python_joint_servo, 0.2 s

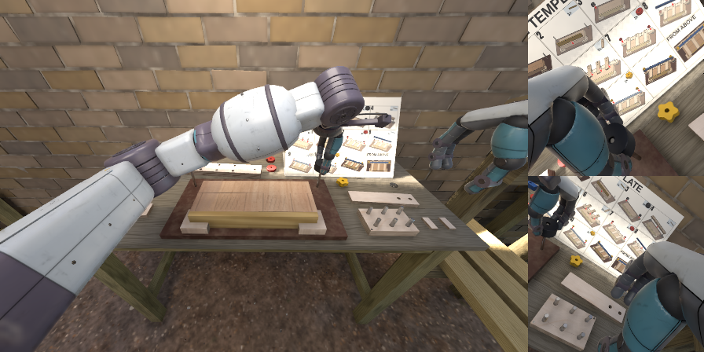R joints 130 79 -69 129 81 -81 42, 612 -331 214, 0 0 -100, 99 14 0, 59, tips 22 18 153, 30 97 154, 5 98 154. L joints 115 19 -68 104 47 -98 67, 762 -104 117, 0 0 -100, -99 10 0, 40, tips 21 -26 153, 30 -86 154, 6 -87 154. Torso joints 280. Camera 264 13 423, 79 12 -60, 15 -99 0
right.servo_j([2.268, 1.386, -1.209, 2.251, 1.418, -1.413, 0.736])
right.gripper.move(0.059)
right.move_thumb(0.022, 0.018, 0.153)
right.move_index(0.030, 0.097, 0.154)
right.move_middle(0.005, 0.098, 0.154)
left.servo_j([2.004, 0.333, -1.183, 1.820, 0.829, -1.710, 1.171])
left.gripper.move(0.040)
left.move_thumb(0.021, -0.026, 0.153)
left.move_index(0.030, -0.086, 0.154)
left.move_middle(0.006, -0.087, 0.154)
torso.move(0.280)

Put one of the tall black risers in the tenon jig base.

left.servo_j([2.000, 0.333, -1.185, 1.819, 0.825, -1.707, 1.171])
left.gripper.move(0.025)
left.move_thumb(0.023, -0.053, 0.146)
left.move_index(0.030, -0.069, 0.150)
left.move_middle(0.007, -0.077, 0.150)
